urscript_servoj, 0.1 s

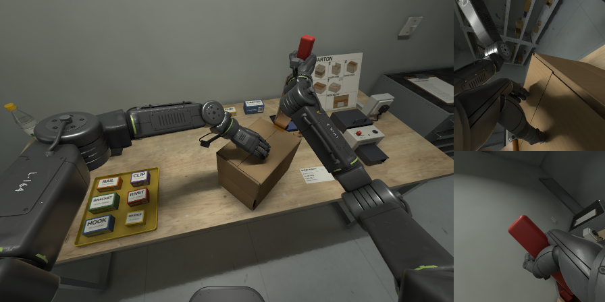R joints 49 25 -35 92 -31 -53 145, 723 -205 1318, 93 36 6, 35 -92 18, 0, tips 17 44 92, 18 32 71, 4 27 69, -7 21 66, -16 29 81. L joints 84 20 -98 80 127 -41 -105, 529 -88 1083, 40 -41 -82, 67 74 -4, 70, tips 8 1 104, 15 -82 105, 3 -81 105, -11 -82 103, -23 -82 89. Torso joints 867. Base. Head 0 49. Camera 132 0 1535, 66 0 -75, 0 -100 0
servoj([0.8520, 0.4331, -0.6103, 1.6016, -0.5493, -0.9260, 2.5298]) # right
rq_move(255) # right
set_thumb([0.017, 0.044, 0.092]) # right
set_index([0.018, 0.032, 0.071]) # right
set_middle([0.004, 0.027, 0.069]) # right
set_ring([-0.007, 0.021, 0.066]) # right
set_little([-0.016, 0.029, 0.081]) # right
servoj([1.4621, 0.3414, -1.7131, 1.4007, 2.2243, -0.7241, -1.8273]) # left
rq_move(35) # left
set_thumb([0.008, 0.001, 0.104]) # left
set_index([0.015, -0.082, 0.105]) # left
set_middle([0.003, -0.081, 0.105]) # left
set_ring([-0.011, -0.082, 0.103]) # left
set_little([-0.023, -0.082, 0.089]) # left
set_torso([0.867])
set_base([0.000, 0.000, 0.0000])
set_head([-0.0001, 0.8487])

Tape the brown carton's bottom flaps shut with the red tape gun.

servoj([0.8311, 0.4231, -0.6205, 1.6697, -0.5785, -0.9726, 2.5103]) # right
set_thumb([0.018, 0.057, 0.084]) # right
set_index([0.018, 0.028, 0.064]) # right
set_middle([0.004, 0.024, 0.065]) # right
set_ring([-0.007, 0.018, 0.058]) # right
set_little([-0.014, 0.027, 0.079]) # right
servoj([1.4572, 0.3328, -1.7190, 1.3883, 2.2194, -0.7223, -1.8284]) # left
rq_move(33) # left
set_thumb([0.013, 0.002, 0.104]) # left
set_index([0.018, -0.081, 0.106]) # left
set_ring([-0.011, -0.082, 0.102]) # left
set_little([-0.023, -0.083, 0.089]) # left
set_head([-0.0016, 0.8487])
